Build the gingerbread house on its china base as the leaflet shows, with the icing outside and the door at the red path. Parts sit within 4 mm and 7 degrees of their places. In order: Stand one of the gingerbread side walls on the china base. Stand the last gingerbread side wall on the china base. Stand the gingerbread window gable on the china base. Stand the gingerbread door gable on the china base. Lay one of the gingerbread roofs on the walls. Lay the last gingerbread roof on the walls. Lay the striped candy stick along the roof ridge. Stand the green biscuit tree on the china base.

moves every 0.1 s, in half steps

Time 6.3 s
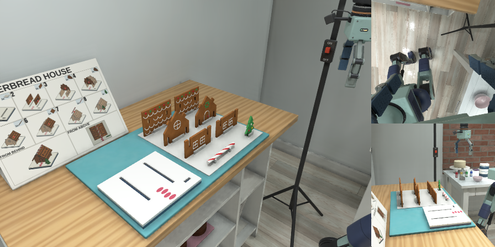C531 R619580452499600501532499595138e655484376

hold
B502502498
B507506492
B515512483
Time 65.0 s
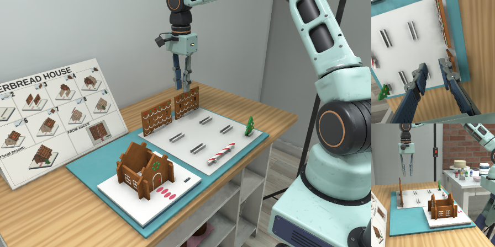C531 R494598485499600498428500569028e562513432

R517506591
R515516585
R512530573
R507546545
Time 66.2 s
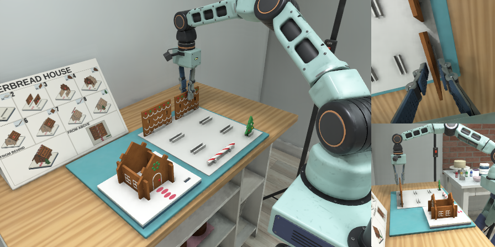C531 R498617506499600499428500569024e558531445

R500500500500500500493
hold
hold
R500498498
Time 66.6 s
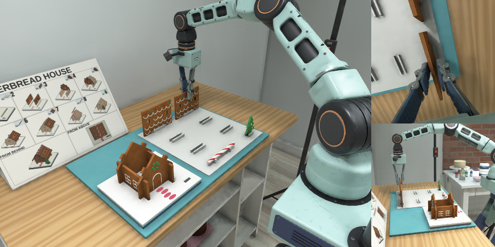C531 R498617506499600499428500569017e558531445

R500498498500500500483
R500500500
hold
hold
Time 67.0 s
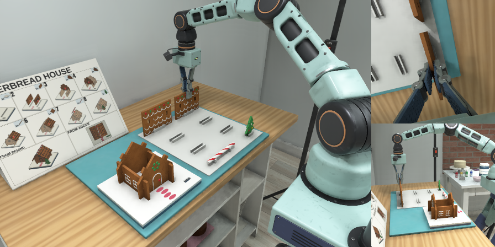C531 R498617506499600499428500569006e558531445

hold
hold
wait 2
R502492500
R502480500
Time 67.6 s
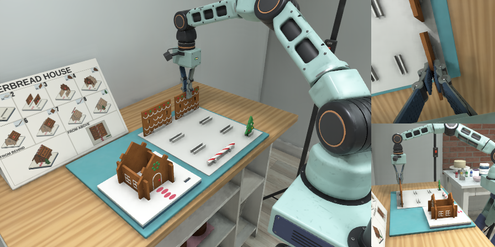C531 R498616506499600499428500569006e559531444

R502470498
R504462494500502500500
R509446486500506500500
R513434479498510500500
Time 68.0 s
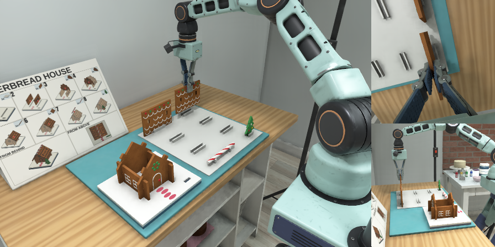C531 R499607504499600500429499571006e560526442

R510440467492516500500
R505454452486524499500
R501468440482530499500
R500476434480532499500
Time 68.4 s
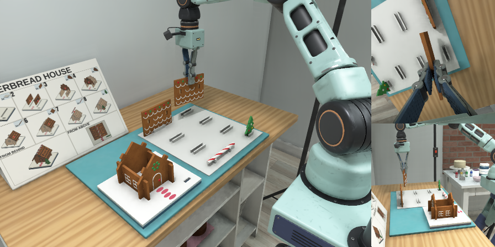C531 R500597495498600492442506581006e562519438

R498480432478532499500
R496482432478532499500
R496482432478532501500
R496482432478532501500
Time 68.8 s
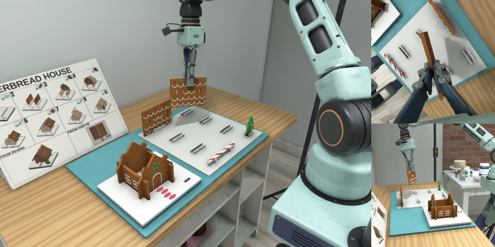C531 R500593480494597477463519591006e565514434

R494482434478532501500
R492484431478532499500e521484487
R490486431478532499500
R488488433478532501500
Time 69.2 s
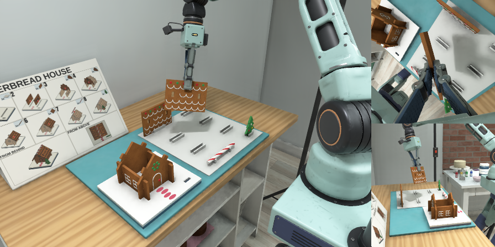C531 R498589466488593465487534593006e569509431

R484490433478532501500
R480492433480532499500
R476494433480532499500
R476496433480532499500
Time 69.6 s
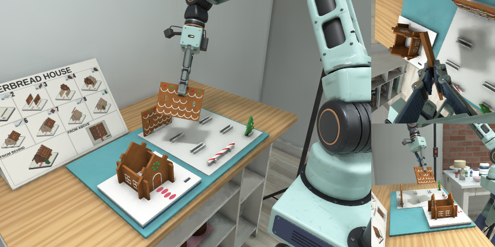C531 R494588451478587455509548587006e572504426

R476496433480532499500
R476494431480534501500
R476494433480534501500
R478494435480532499500
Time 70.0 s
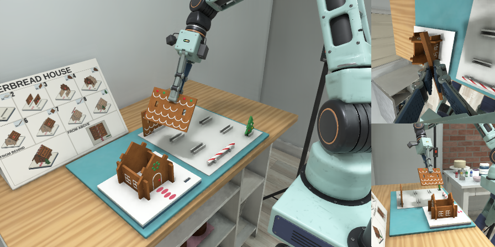C531 R489587437466580450530559574006e575499419

R476494434480532499500
R474494432482532499500
R468498432484528499500
R462502432486522501500
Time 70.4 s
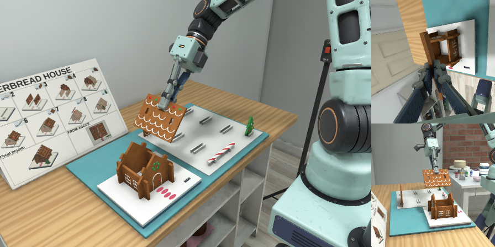C531 R483586422455573449547568557006e576494411

R452506431490512501500
R446508431
R442520433500500500500e475506509
R443532439
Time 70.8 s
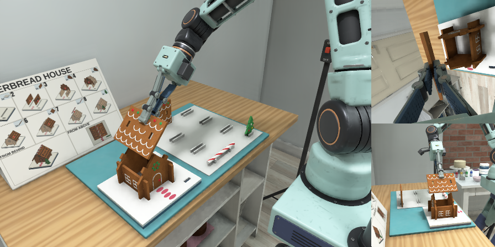C531 R472589407452571449549570551006e572494409

R451546449
R460556458
R476550473
R491538487
